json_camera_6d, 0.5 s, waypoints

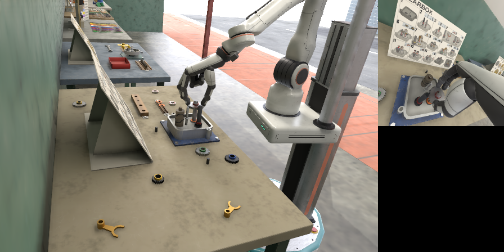R 27 -101 1114, -10 90 43, -98 -16 10, 40, tips 20 36 177, 34 95 178, 9 101 177, -15 60 80, -31 59 72. Base. Camera 534, 9 -89 -45
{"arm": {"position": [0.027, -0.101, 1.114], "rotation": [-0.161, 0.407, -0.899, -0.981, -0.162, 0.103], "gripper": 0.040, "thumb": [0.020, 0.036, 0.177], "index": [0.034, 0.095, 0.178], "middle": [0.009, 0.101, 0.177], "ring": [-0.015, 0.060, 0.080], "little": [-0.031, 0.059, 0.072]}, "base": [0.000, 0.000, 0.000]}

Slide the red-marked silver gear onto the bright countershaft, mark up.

{"arm": {"position": [0.022, -0.053, 1.138], "rotation": [-0.172, 0.413, -0.894, -0.980, -0.162, 0.114], "gripper": 0.026, "thumb": [0.023, 0.055, 0.172], "index": [0.032, 0.084, 0.175], "middle": [0.009, 0.094, 0.176], "ring": [-0.015, 0.060, 0.080], "little": [-0.030, 0.059, 0.072]}, "base": [0.000, 0.000, 0.000]}
